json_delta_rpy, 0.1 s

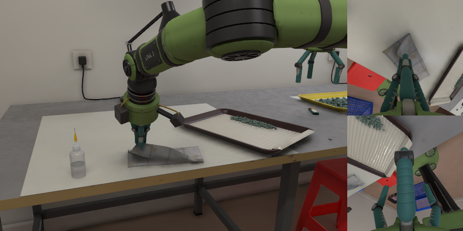R 410 55 932, 0 0 -100, 0 -100 0, 102. L 439 571 797, 41 -6 -91, 89 -19 41, 4. Camera -265 727 1077, 91 -32 -28, -33 -94 1

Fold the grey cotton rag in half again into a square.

{"left": {"position": {"x": -3.0, "y": 2.2, "z": -6.0}, "rotation": {"roll": -0.5, "pitch": -1.4, "yaw": 0.4}, "grip": 0.00}}
